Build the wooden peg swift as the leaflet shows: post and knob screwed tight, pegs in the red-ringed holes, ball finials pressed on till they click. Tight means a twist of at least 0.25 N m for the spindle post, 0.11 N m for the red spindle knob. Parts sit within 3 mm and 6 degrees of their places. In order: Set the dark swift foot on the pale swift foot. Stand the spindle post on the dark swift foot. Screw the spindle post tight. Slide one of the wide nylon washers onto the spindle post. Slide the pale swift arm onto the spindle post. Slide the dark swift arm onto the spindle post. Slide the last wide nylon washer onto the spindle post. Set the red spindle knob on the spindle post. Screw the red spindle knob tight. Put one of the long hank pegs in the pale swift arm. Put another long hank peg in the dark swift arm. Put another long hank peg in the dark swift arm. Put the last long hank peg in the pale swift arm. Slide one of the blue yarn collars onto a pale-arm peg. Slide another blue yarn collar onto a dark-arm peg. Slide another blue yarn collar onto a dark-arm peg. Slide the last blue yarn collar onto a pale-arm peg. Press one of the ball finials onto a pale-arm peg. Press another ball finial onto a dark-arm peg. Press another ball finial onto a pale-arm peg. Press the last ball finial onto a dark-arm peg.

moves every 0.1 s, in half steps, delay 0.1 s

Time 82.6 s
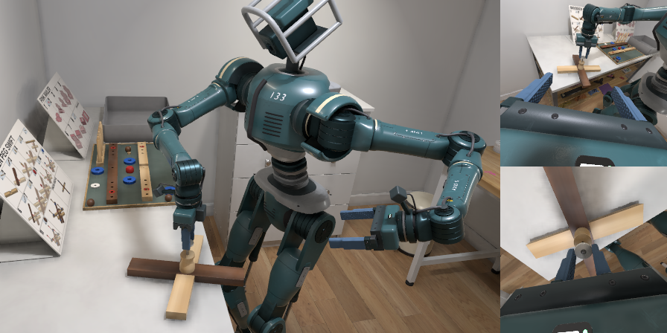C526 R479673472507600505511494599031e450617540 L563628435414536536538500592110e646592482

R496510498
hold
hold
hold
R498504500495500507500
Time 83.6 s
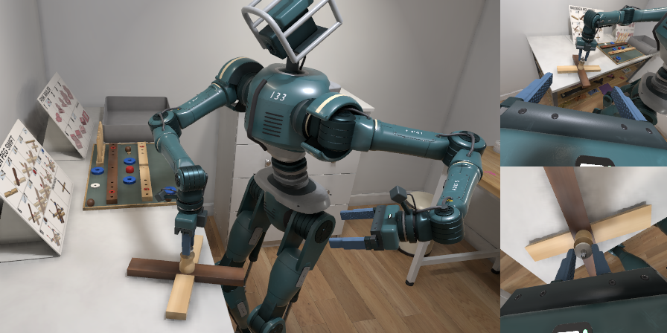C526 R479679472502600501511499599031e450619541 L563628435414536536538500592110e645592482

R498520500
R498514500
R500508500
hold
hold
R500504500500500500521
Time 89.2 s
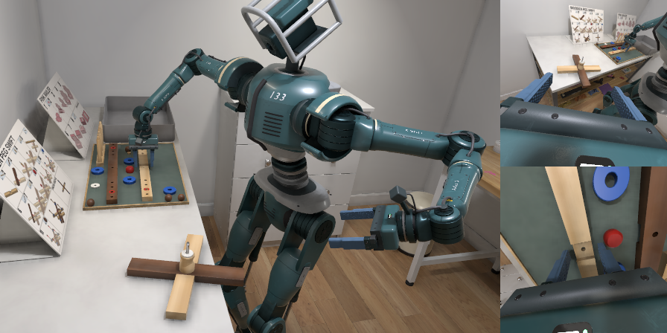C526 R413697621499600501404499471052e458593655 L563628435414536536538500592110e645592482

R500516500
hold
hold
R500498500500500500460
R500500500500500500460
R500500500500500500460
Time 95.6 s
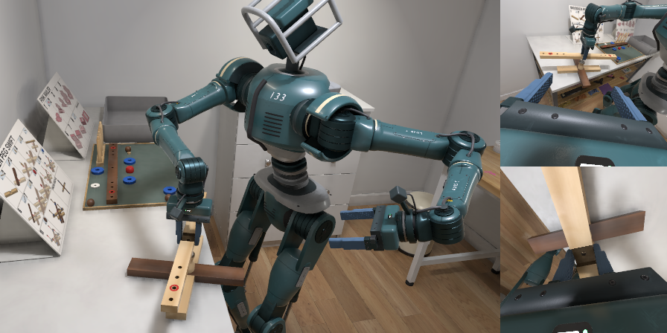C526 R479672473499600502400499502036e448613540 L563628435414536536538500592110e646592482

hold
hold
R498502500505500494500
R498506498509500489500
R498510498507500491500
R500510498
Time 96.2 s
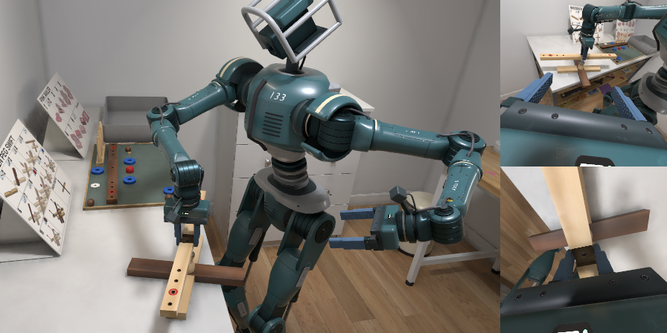C526 R479673472504600506400504502036e449614540 L563628435414536536538500592110e645592482

R500506500
hold
hold
R500502500495500506500
R502506502491500511500
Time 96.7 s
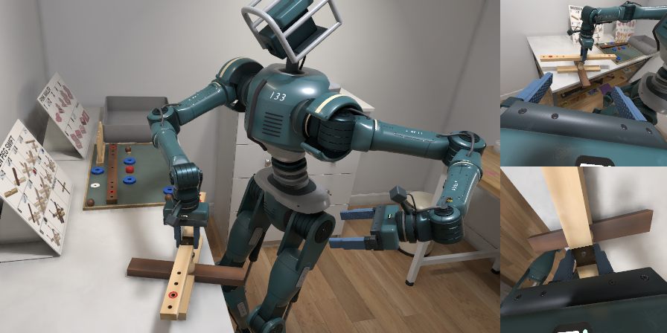C526 R479675472503600505400503502036e449615540 L563628435414536536538500592110e645592482

R500516500493500509500
R498524498
R500524498
R500514500
R500504500
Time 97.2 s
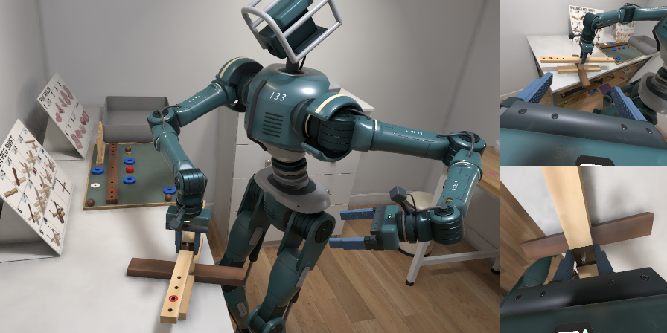C526 R479680472499600502400499502036e449616540 L563628435414536536538500592110e645592482

hold
R500502500
hold
R500502500500500500516
hold
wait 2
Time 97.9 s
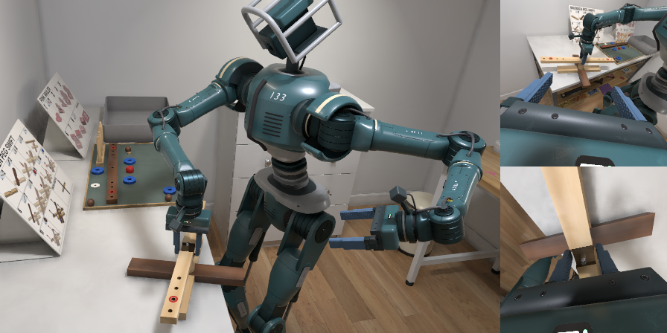C526 R479681472499600502400499502052e449617540 L563628435414536536538500592110e645592482

R500496500
R498474504
R495452511500506500500
R486448537500522500500
R476454566500538500500
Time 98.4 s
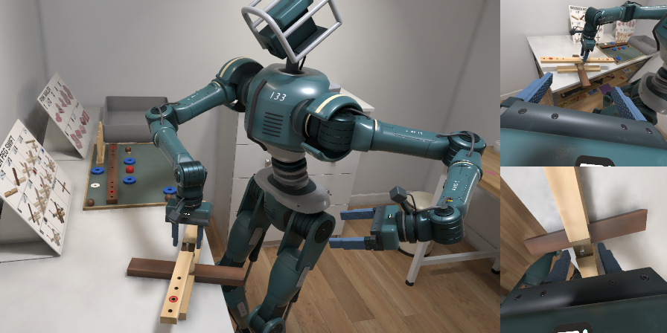C526 R477672476499600502400499509052e445613543 L563628435414536536538500592110e645592482

R466464587500548500500
R461474596500552500500
R459484598502554498500
R457492598502554498500
R454498599502554500500
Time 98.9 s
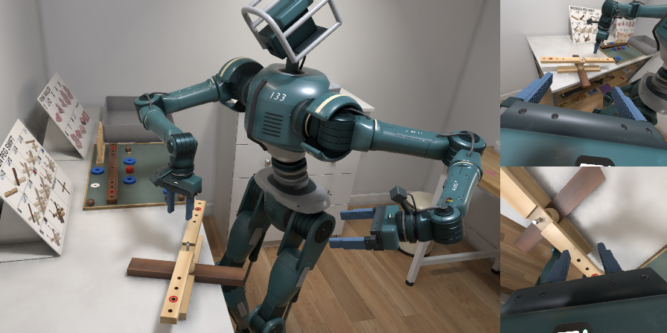C526 R468666498500600501413499549052e434612562 L563628435414536536538500592110e645592482

R454502601502554500500
R456500600500554500500
R454500599500554500500
R453502597502554498500
R449502593502554498500
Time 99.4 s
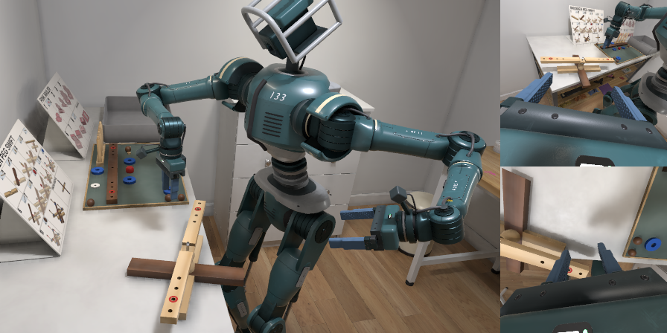C526 R455666527501600501453500588052e428612598 L563628435414536536538500592110e645592482

R445500590502552500500
R444498588502552500500
R442498586500552500500
R440500586500552500500
R434504585502554500500
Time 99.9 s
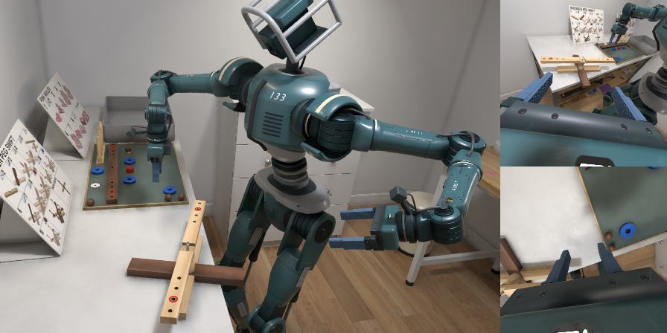C526 R439665551502600500501500600052e435606627 L563628435414536536538500592110e645592482

R428506584502554500500
R426510580500552500500
R427514578500552500500
R425516578500552500500
R425518576500552500500
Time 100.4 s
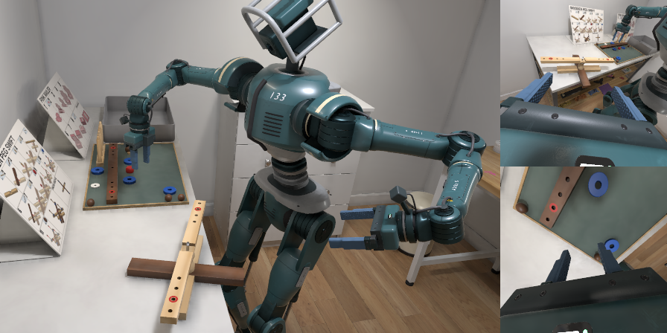C526 R419668574502600500550499587052e445600643 L563628435414536536538500592110e645592482

R421520573502552502500
R422522569502552502500
R422522569500552500500
R422524569500552500500
R426526566500552502500
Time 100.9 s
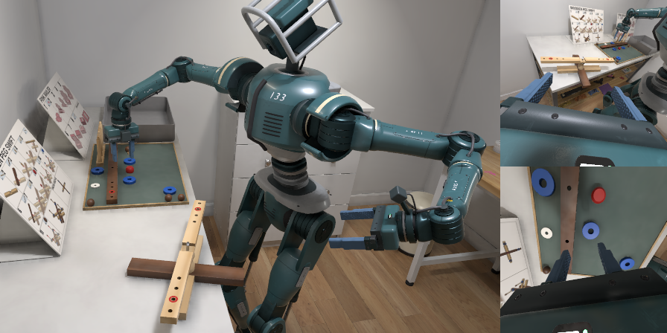C526 R400674592502600499583499556052e448598646 L563628435414536536538500592110e645592482

R433526559500548502500e489504489
R455530541502532500500
R475532521502516502500
R493522507
R498506502
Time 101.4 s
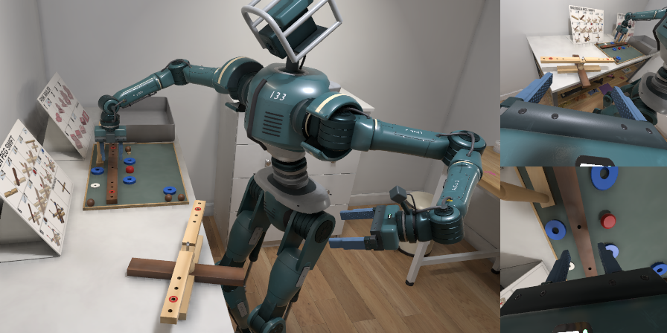C526 R387682603501600499596499528052e445600643 L563628435414536536538500592110e645592482

R500500500500500500500
hold
R500504500
R498526500
R498548502
R498560502
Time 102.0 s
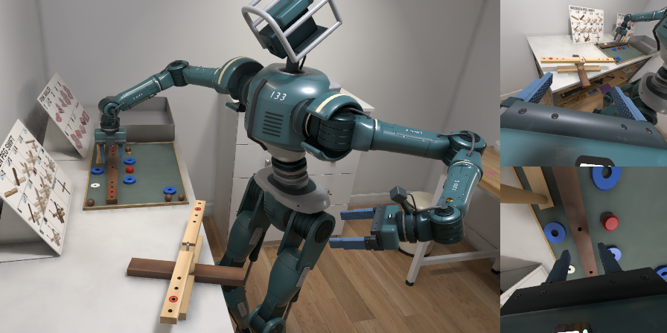C526 R386686603501600499596499528052e445602642 L563628435414536536538500592110e645592482

R498558502
R500548500
R500532500
R502516500
hold
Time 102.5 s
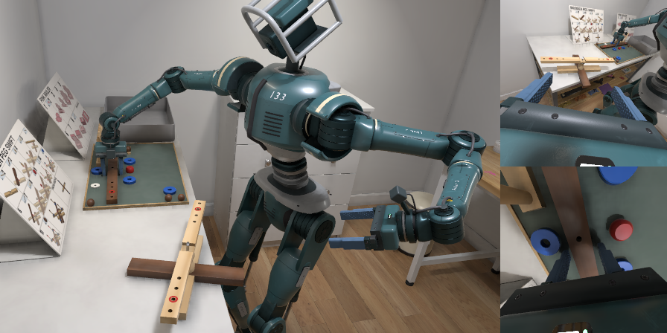C526 R386698604501600499596499528052e443607638 L563628435414536536538500592110e645592482

hold
R500500500
R500500500500498500460
R500500500500498500460
R500500500500500500460
R500500500500502500460
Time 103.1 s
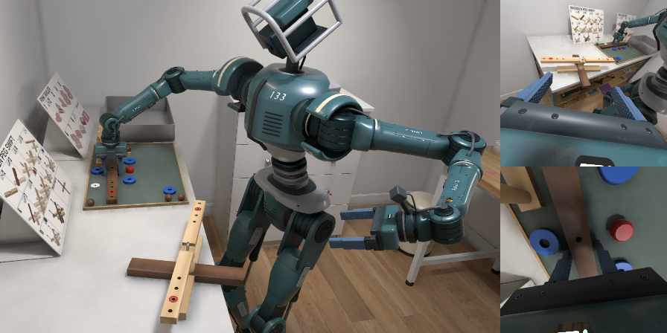C526 R386698603501600499596499529041e443607638 L563628435414536536538500592110e645592482

hold
hold
R500496500
R500480498
R505460494500498500500
R524448483500492500500
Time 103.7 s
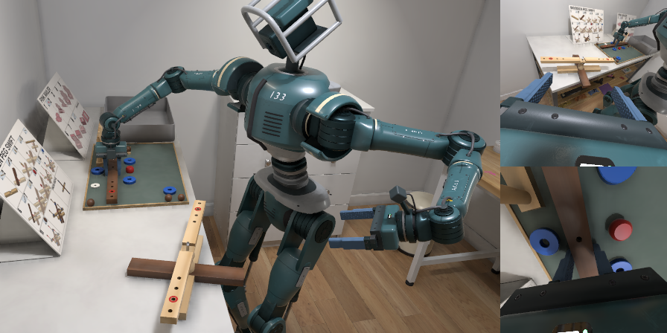C526 R387697603501600499596499528036e443607639 L563628435414536536538500592110e645592482

R544444467500486500500
R561446457500480500500
R570450450500478500500
R577454446500478498500
R579454443500478498500
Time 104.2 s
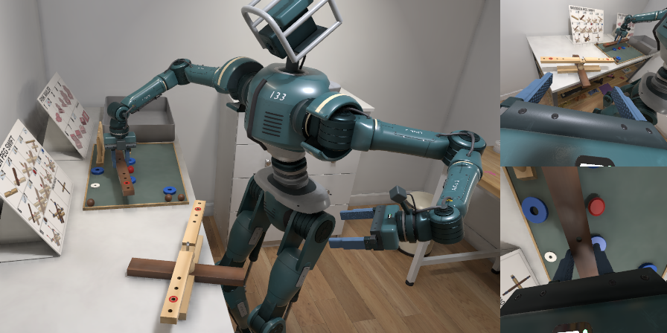C526 R399683594500600499591500542036e447600645 L563628435414536536538500592110e645592482

R577454440498476498500
R573458440498476498500
R574464438500478500500
R576470434500478500500
R576474432500476498500e473510471
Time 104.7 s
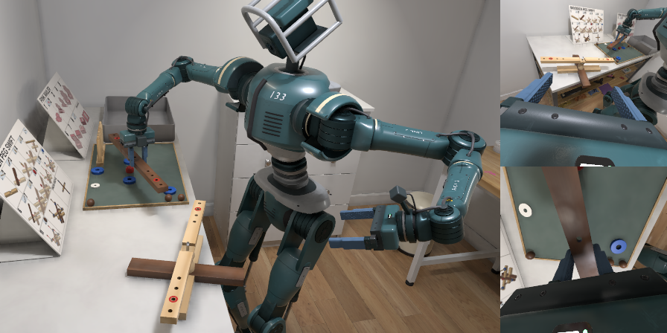C526 R420671578501600499580499560036e448598646 L563628435414536536538500592110e645592482

R575478428500476498500
R575484426500476500500
R575488426498476500500
R571494424498478500500
R565498421500478500500
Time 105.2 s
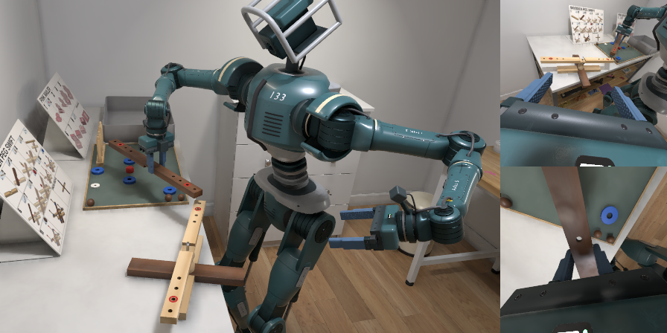C526 R441666558501600500564499577036e439604634 L563628435414536536538500592110e645592482

R563498421500476498500
R562498419500476498500e468526396
R560498414500476500500
R559498410500476500500
R557498408498478500500
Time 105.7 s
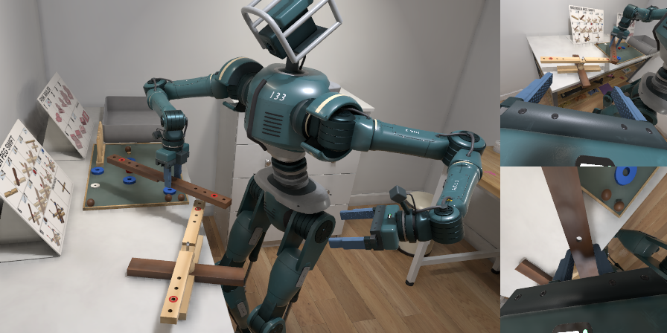C526 R460666534501600501544499590036e429614599 L563628435414536536538500592110e645592482

R553498409498478500500
R551500409498478500500
R549504409500476500500
R549502407500476500500
R547498407498478500500
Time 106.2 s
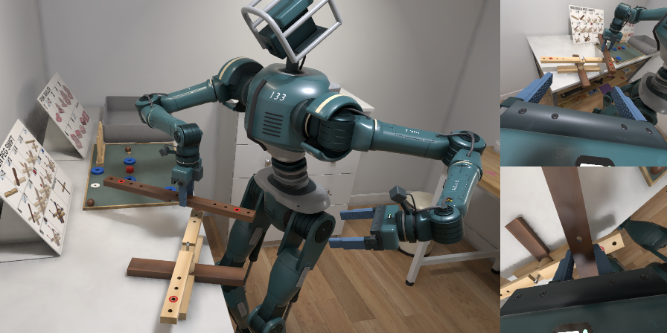C526 R472667511502600501525499597036e431618574 L563628435414536536538500592110e645592482

R547498405498478500500
R545500407498478500500
R537504420498482502500
R527510437498486502500
R515518461498492500500
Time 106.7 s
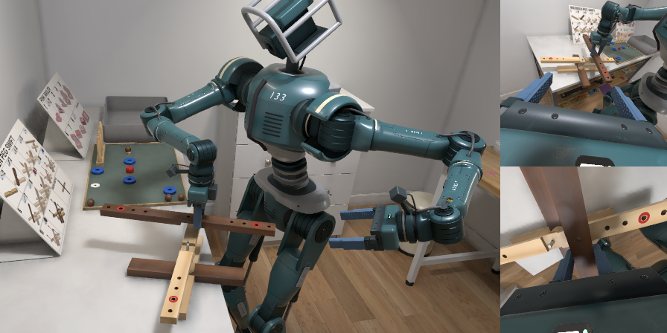C526 R485667486502600501505499600036e443617549 L563628435414536536538500592110e646592482

R506524485
R500518498500500500500
hold
hold
hold
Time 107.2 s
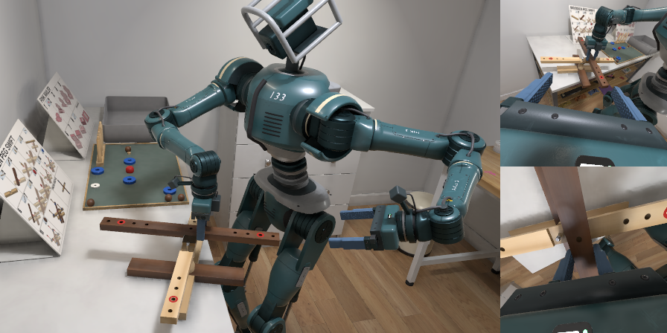C526 R487671481502600501501499600036e446619545 L563628435414536536538500592110e645592482

R498498482
R498496462500502502500
R499494454
R499496458
R497504475
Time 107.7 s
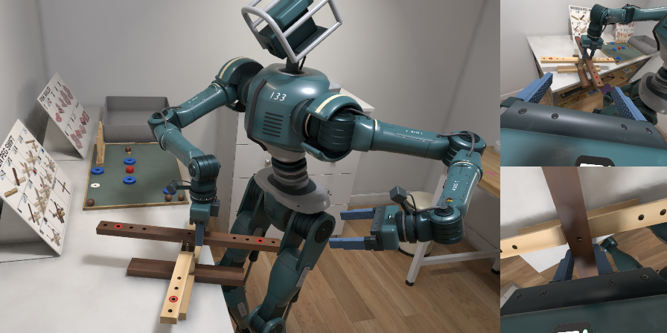C526 R487671474501600501502499600036e450617540 L563628435414536536538500592110e645592482

R499510492
R500508500500500502500
hold
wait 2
R498500500
R498504498498498500500
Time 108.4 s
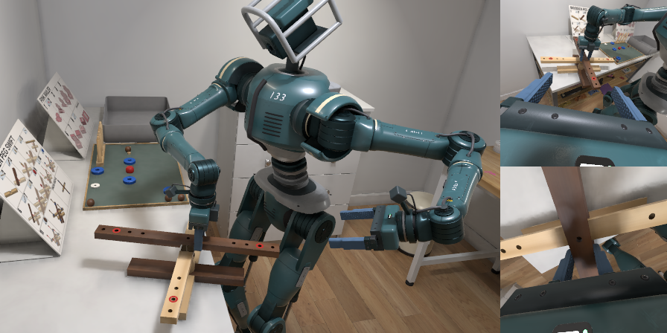C526 R486673472501600501502499600036e452617538 L563628435414536536538500592110e645592482

R500508498
R502510500
hold
R500504500
hold
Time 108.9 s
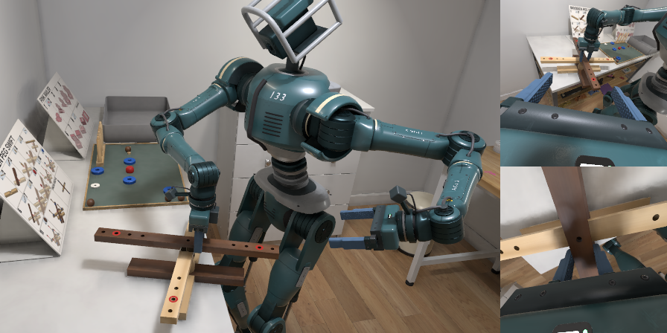C526 R486674471501600500501500600036e452618539 L563628435414536536538500592110e645592482

hold
R500502498507500507500
R502506498511500511500
R502508498507500507500
R500512498
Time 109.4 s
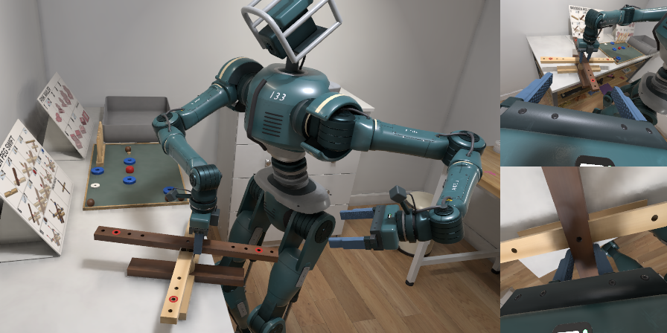C526 R486676471496600505502495600036e455618536 L563628435414536536538500592110e645592482

R500510498
hold
hold
R502498500498500498500
R502498502498500496500
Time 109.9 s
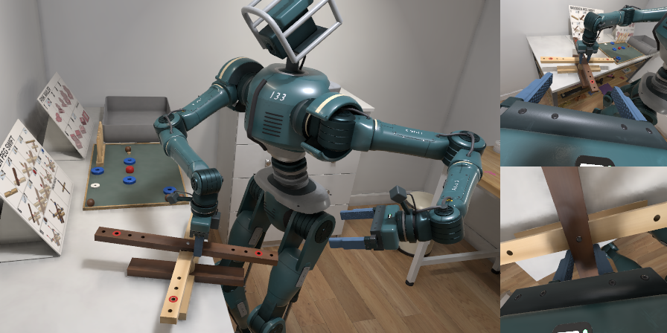C526 R486677472496600506502494600036e455618536 L563628435414536536538500592110e645592482

R502500504
R500504502
R500504502
hold
R498500498
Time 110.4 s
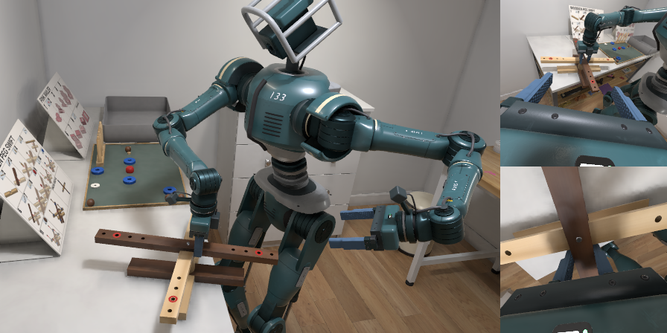C526 R486678472498600505502495600036e454619537 L563628435414536536538500592110e645592482

R494500495
R494500495496500498500
R496500496494500497500
R496500496492500497500
R496502498
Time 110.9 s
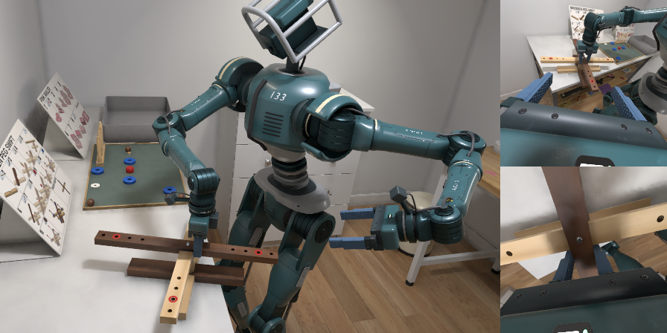C526 R486678471500600503502497600036e454619537 L563628435414536536538500592110e646592482

R498504498496500500500
R498506500
hold
hold
hold
R498506500
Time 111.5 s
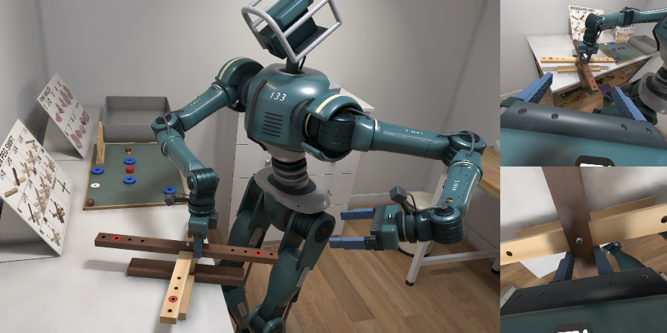C526 R486679471501600501502499600036e453620539 L563628435414536536538500592110e645592482

R498510500500498500500
hold
R498502500
R498502500500500502500
hold
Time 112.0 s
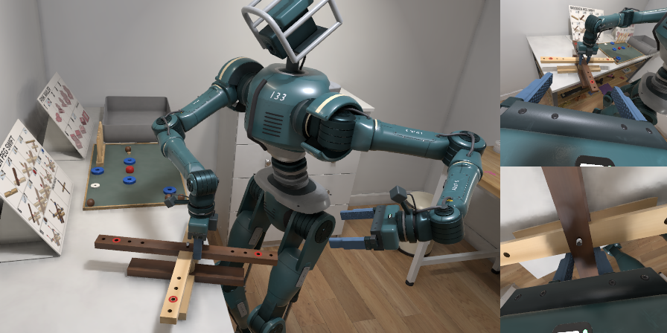C526 R486680471501600501502499600036e453621539 L563628435414536536538500592110e645592482

hold
R498502500500500500514
hold
hold
hold
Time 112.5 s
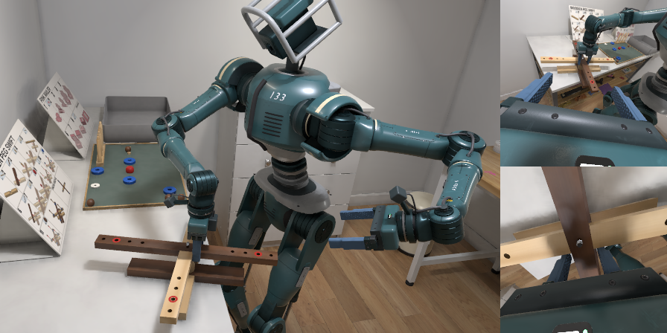C526 R486680471500600501502499600050e453621539 L563628435414536536538500592110e645592482

R502496502
R498474504
R491448507
R471434525
R446434548500498500500
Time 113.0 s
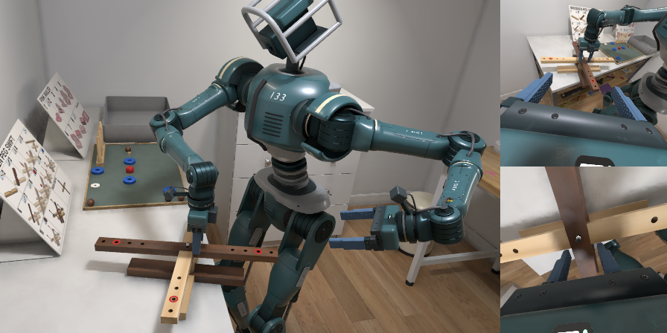C526 R485673473500600501501499600050e451618539 L563628435414536536538500592110e646592482

R432448565
R427464574
R425476578
R425484578
R425490576502498500500
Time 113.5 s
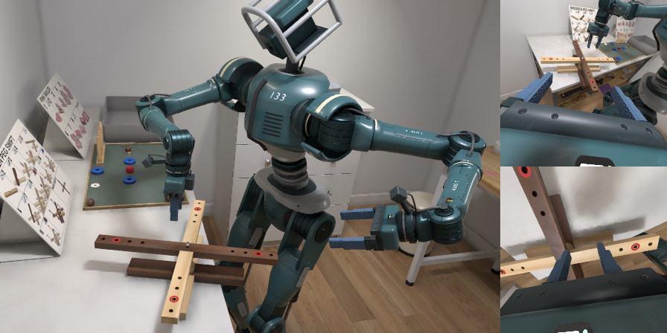C526 R464661494501600500501500600050e433612563 L563628435414536536538500592110e645592482

R425494574
R425496574500498498500
R423498576
R420500579502498500500
R420502581
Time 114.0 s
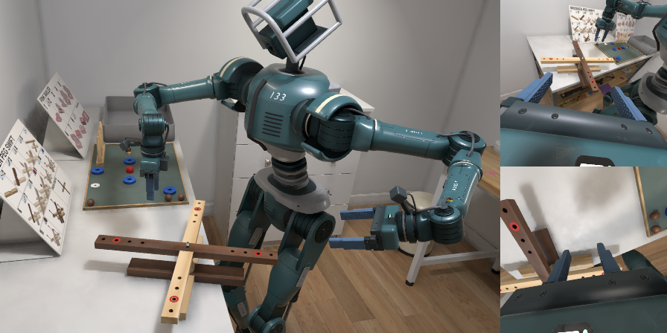C526 R445660512501600500499500600050e428610583 L563628435414536536538500592110e645592482

R422504580
R423506578500498500500e505480583
R421508575
R421508575
R421512577
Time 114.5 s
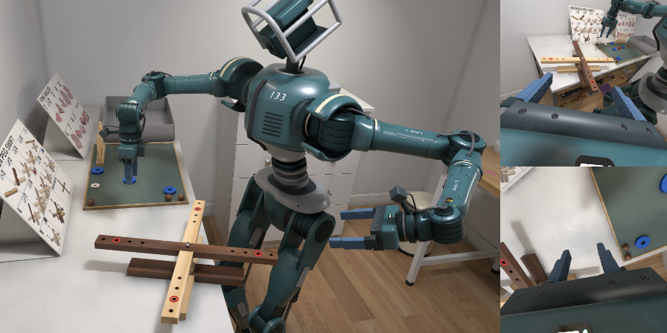C526 R423661534501600500497500600050e428606608 L563628435414536536538500592110e645592482

R418514579502498500500
R420520579
R422524580500498500500
R425528578
R427532574
